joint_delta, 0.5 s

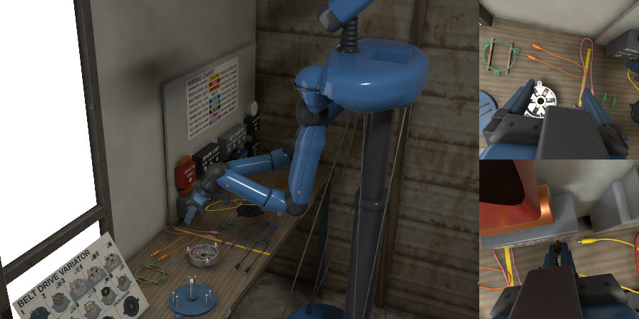R joints -34 29 53 -19 -59 40, 618 70 57, 49 -1 -87, 0 -100 1, 11. L joints 18 0 115 8 -91 -16, 499 322 171, 43 0 -90, 0 -100 0, 94. Torso joints 788. Base. Camera -481 1936 1256, 40 -82 -41, -90 -44 1

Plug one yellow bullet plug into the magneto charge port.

R499508487496505505489 L500502497500500500500 B500500500
